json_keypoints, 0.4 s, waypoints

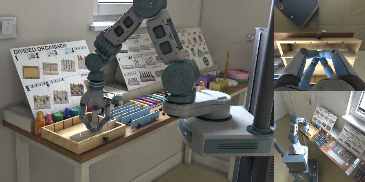R 494 -64 54, 2 -1 -100, 100 -1 2, 5, tips 0 -12 156, 12 0 157, 0 12 157, -12 0 157. Base. Camera 512 1222 589, -13 -95 -29, -99 12 5
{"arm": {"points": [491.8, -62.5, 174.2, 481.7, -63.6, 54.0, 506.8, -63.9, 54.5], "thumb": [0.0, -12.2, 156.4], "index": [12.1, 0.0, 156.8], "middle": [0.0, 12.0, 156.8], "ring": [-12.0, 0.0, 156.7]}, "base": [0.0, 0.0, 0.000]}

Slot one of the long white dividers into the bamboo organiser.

{"arm": {"points": [491.4, -62.9, 161.3, 483.9, -64.1, 41.1, 503.9, -64.3, 41.6], "thumb": [0.0, -5.2, 152.8], "index": [0.3, 0.0, 150.1], "middle": [0.0, 0.6, 150.4], "ring": [-0.3, 0.0, 150.2]}}
